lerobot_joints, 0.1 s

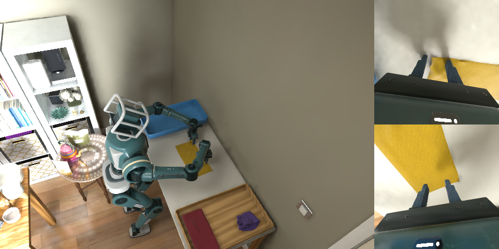R joints 89 22 -104 74 -88 78 -31, 539 -118 837, 0 -4 -100, 99 -12 0, 41. L joints 75 24 -91 64 -98 76 43, 564 149 775, 0 -4 -100, 4 -100 4, 46. Torso joints 355. Base. Camera -37 -1085 2451, 27 62 -73, 93 -36 4
{"right_j1.pos": 88.6, "right_j2.pos": 21.9, "right_j3.pos": -103.9, "right_j4.pos": 73.9, "right_j5.pos": -88.4, "right_j6.pos": 77.5, "right_j7.pos": -30.9, "right_grip.pos": 37, "left_j1.pos": 74.5, "left_j2.pos": 23.6, "left_j3.pos": -90.9, "left_j4.pos": 63.5, "left_j5.pos": -98.1, "left_j6.pos": 76.0, "left_j7.pos": 43.1, "left_grip.pos": 41, "t1.pos": 354.6, "forward.pos": 0.0, "left.pos": 0.0, "turn_left.pos": 0.0}

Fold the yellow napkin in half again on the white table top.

{"right_j1.pos": 89.5, "right_j2.pos": 21.4, "right_j3.pos": -104.3, "right_j4.pos": 79.4, "right_j5.pos": -89.5, "right_j6.pos": 78.3, "right_j7.pos": -34.3, "right_grip.pos": 37, "left_j1.pos": 74.3, "left_j2.pos": 23.4, "left_j3.pos": -91.0, "left_j4.pos": 63.1, "left_j5.pos": -98.2, "left_j6.pos": 75.7, "left_j7.pos": 43.0, "left_grip.pos": 41, "t1.pos": 354.6, "forward.pos": 0.0, "left.pos": -0.1, "turn_left.pos": 0.0}
